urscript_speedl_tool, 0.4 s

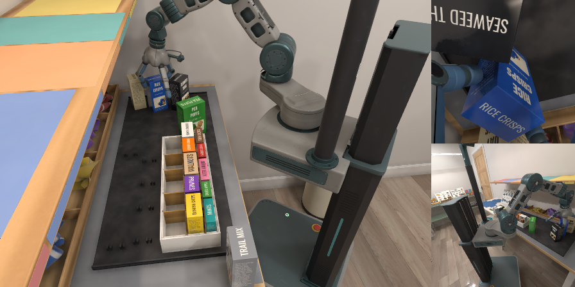R -252 574 1138, -18 98 5, -83 -13 -54, 68, tips 0 -43 158, 124 0 138, 0 44 158, -124 0 138. Base. Camera 704, -1 62 79, 100 1 0

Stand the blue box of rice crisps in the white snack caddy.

speedl(in_tool([0.000, 0.000, 0.000, 0.00, 0.00, 0.00]), a=5)
rq_move(179)
set_thumb([0.000, 0.020, -0.005])
set_index([-0.012, 0.000, 0.008])
set_middle([0.000, -0.029, -0.009])
set_ring([0.005, 0.000, 0.004])
set_base([0.000, 0.000, 0.000])
